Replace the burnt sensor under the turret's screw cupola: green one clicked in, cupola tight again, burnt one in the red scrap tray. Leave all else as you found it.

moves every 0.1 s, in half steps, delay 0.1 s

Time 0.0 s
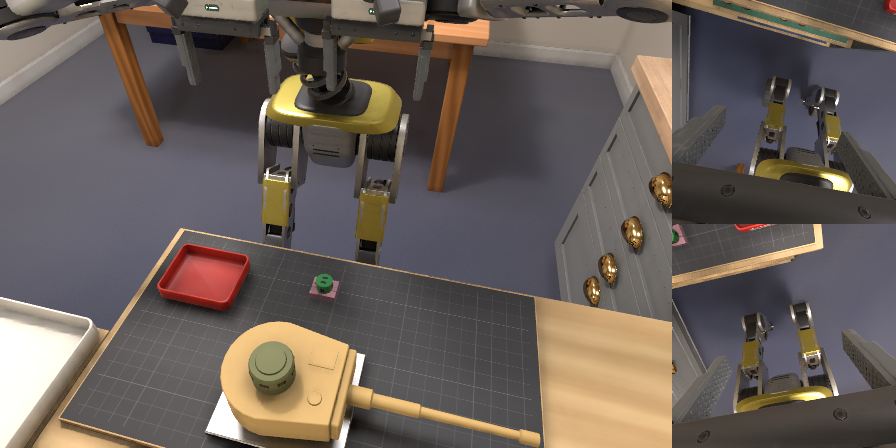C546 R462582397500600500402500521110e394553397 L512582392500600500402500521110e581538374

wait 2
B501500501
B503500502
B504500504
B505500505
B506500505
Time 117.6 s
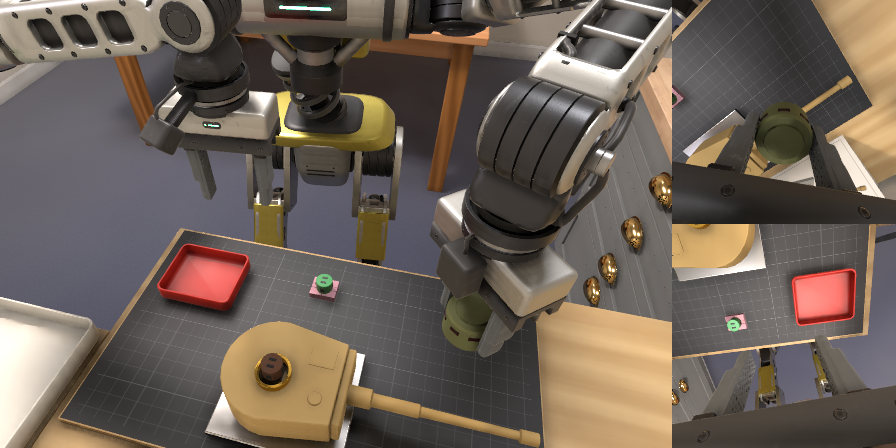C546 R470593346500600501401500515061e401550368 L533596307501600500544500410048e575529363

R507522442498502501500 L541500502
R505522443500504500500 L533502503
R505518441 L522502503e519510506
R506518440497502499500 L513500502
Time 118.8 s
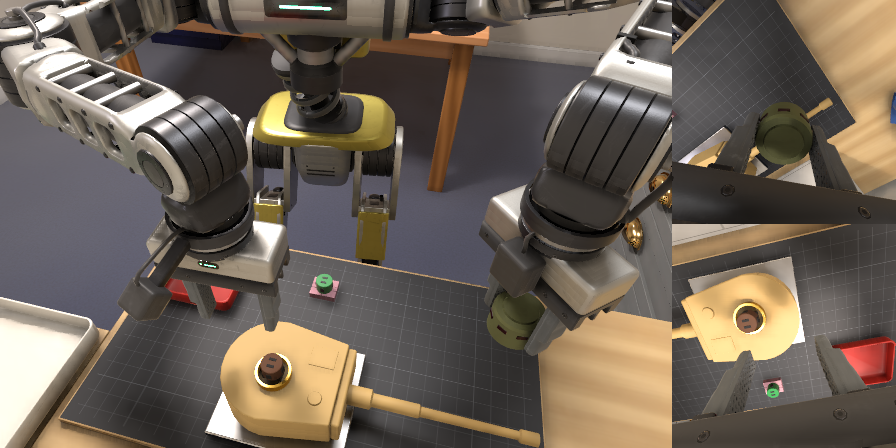C546 R474604313500600501402500521061e420556361 L543596308501600500544500410048e583531367

hold
R501500497
hold
hold
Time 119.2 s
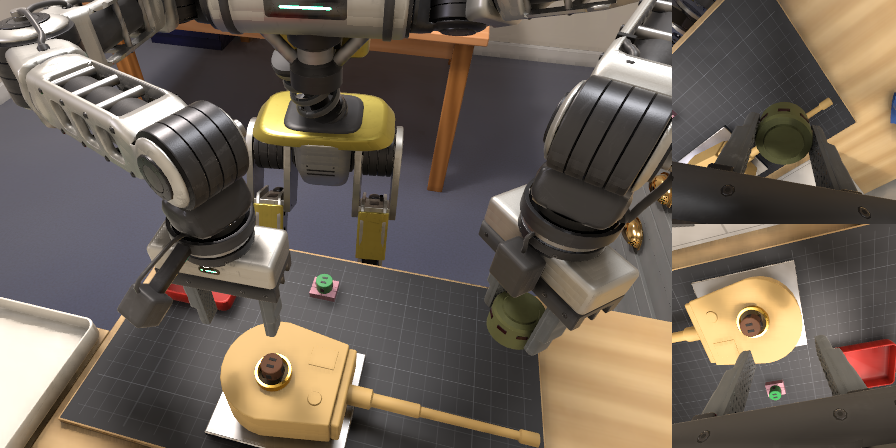C546 R474604312500600500402500521061e422556361 L543596308501600500544500410048e583531367

R500500500500500500486
R504500499
R507500495
R511502494
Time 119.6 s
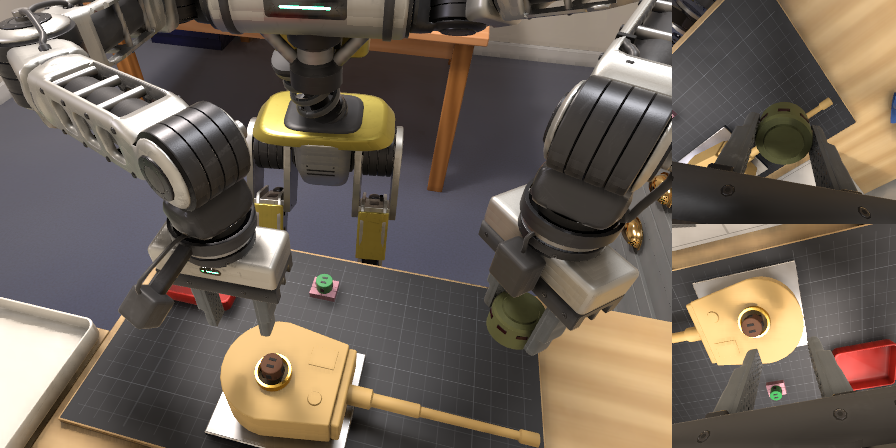C546 R475604312500600500402500521047e422556361 L543596308501600500544500410048e583531367

R510504492
R508504493
R508504493
R508502493
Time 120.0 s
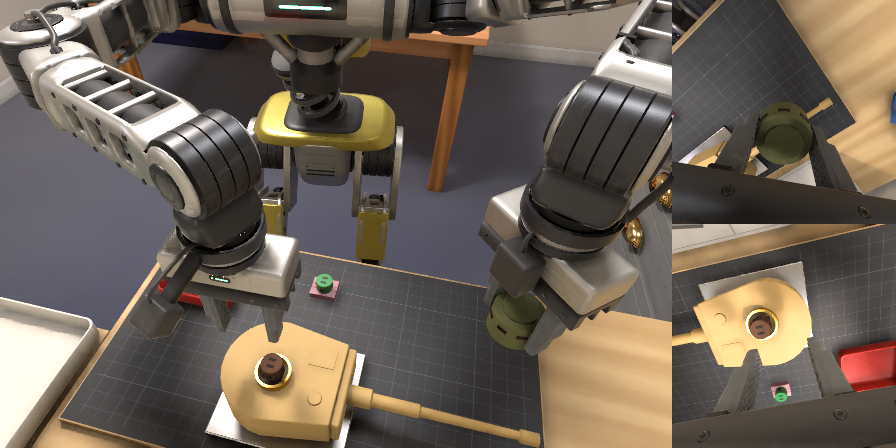C546 R477604310500600500402500521047e425556360 L543596308501600500544500410048e583531367

R510504492
R510504492
R508506493
R506504494498502501500
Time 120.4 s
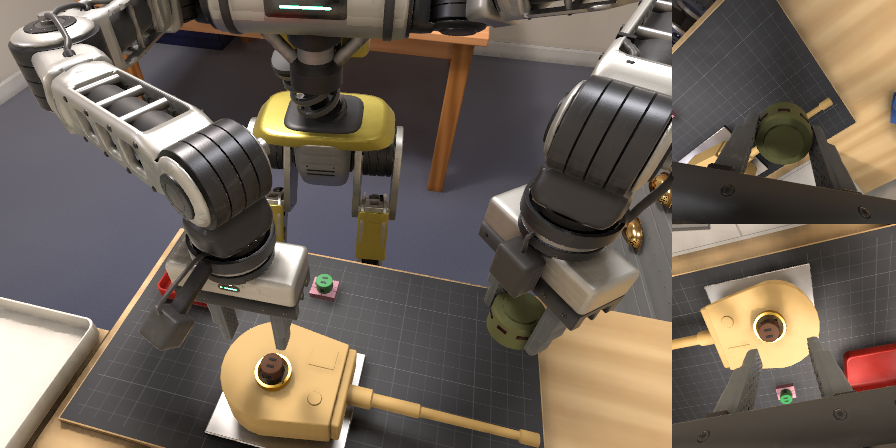C546 R479605309500600501402500521047e428556360 L543596308501600500544500410048e583531367

R509504495
R508504493
R506506494
R507508495
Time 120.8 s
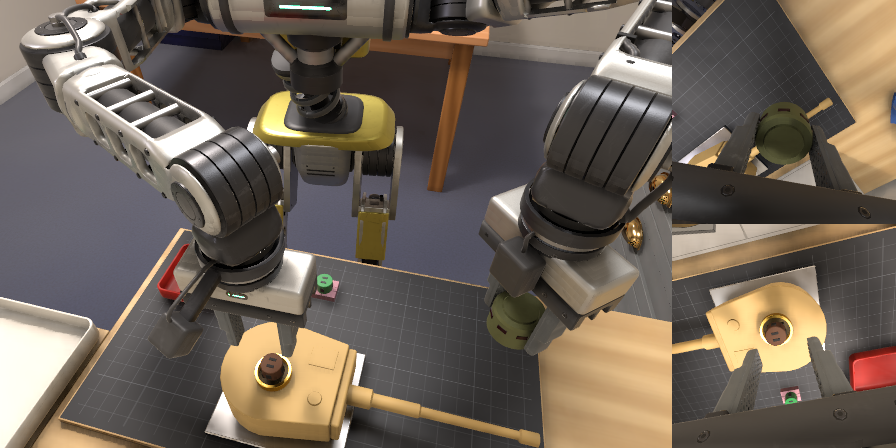C546 R480606307500600500402500522047e431557360 L543596308501600500544500410048e583531367

R507510495
R505510496
R503508497
R503510497
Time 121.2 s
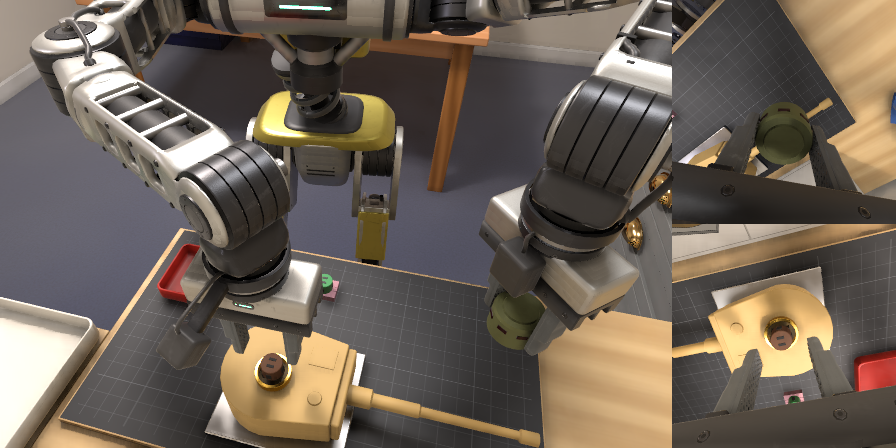C546 R482608306500600500402500521047e433557360 L543596308501600500544500410048e583531367

R502510499
R500512500
R499512498
R501510497
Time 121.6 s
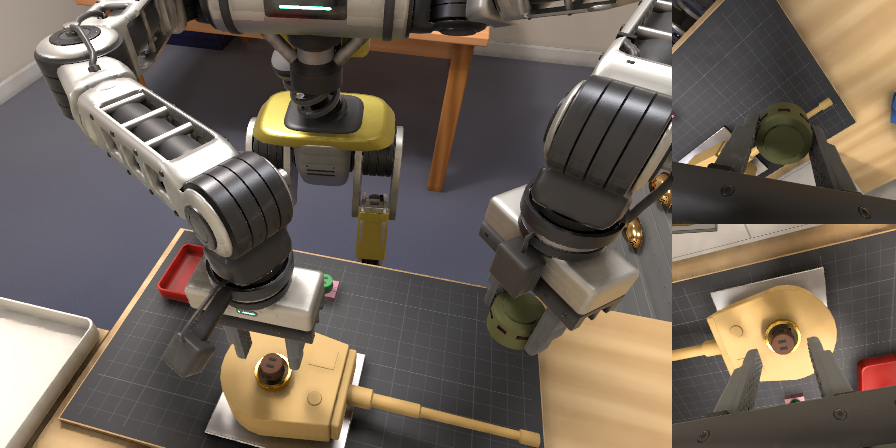C546 R482610306500600500402500521047e434559360 L543596308501600500544500410048e583531367

R502510499
R500510500
R497510499
R499510498
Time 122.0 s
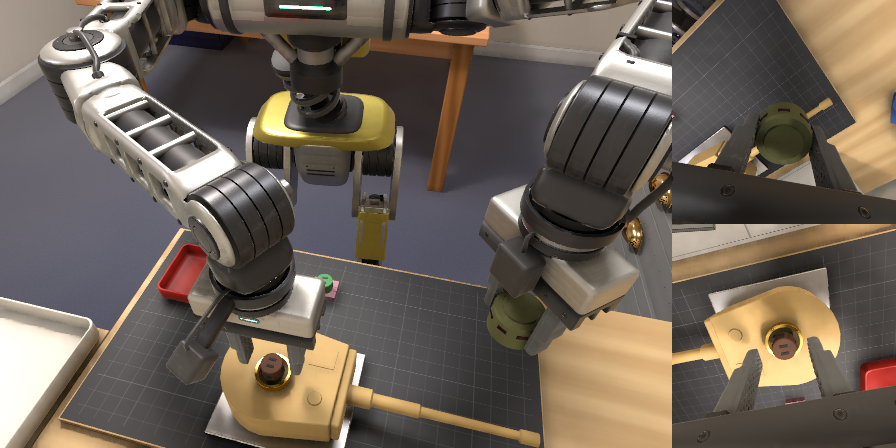C546 R482613306500600500402500521047e434560360 L543596308501600500544500410048e583531367

R500510500
R503510501
hold
hold
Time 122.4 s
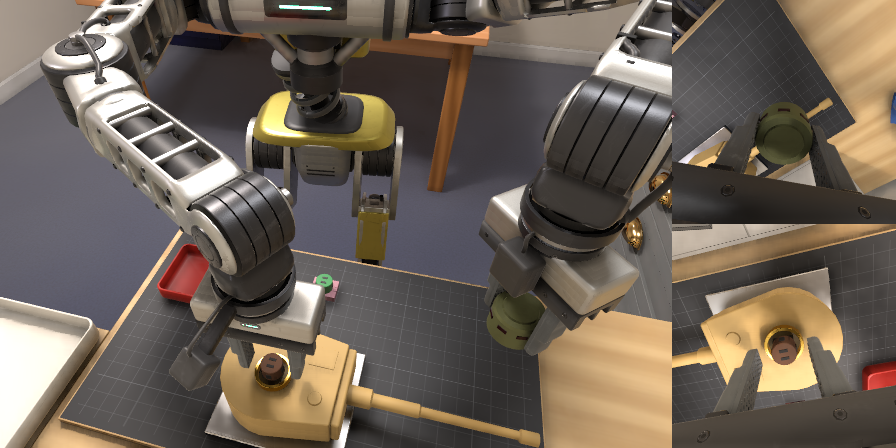C546 R482615306500600500402500521047e434561360 L543596308501600500544500410048e583531367

hold
R500502500499500498490
R500504500499500498484
R500506500
R502506499
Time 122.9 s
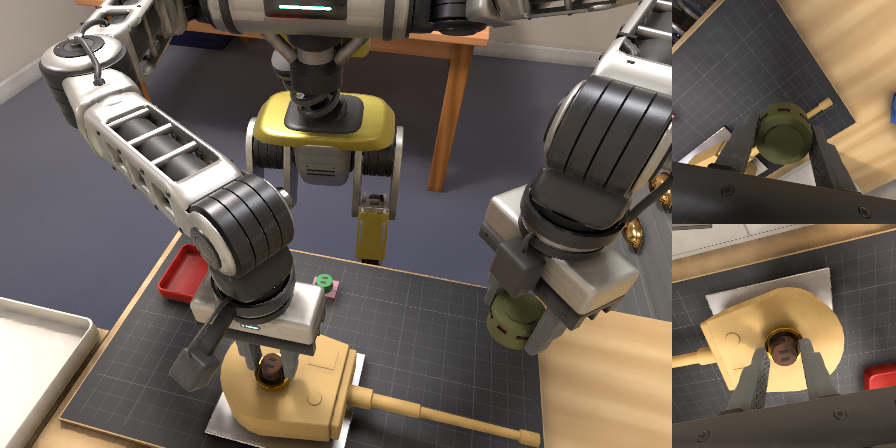C546 R482615306500600500402501521031e434561360 L543596308501600500544500410048e583531367

hold
hold
R498500501500500500470
hold
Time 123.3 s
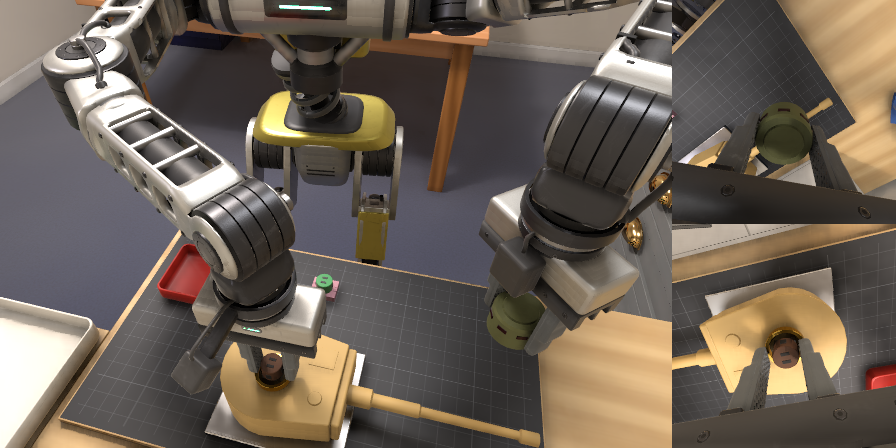C546 R482616306500600499402501521031e434562360 L543596308501600500544500410048e583531367

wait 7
R503498501
R503496501
R503494501
R504492501
R504490501
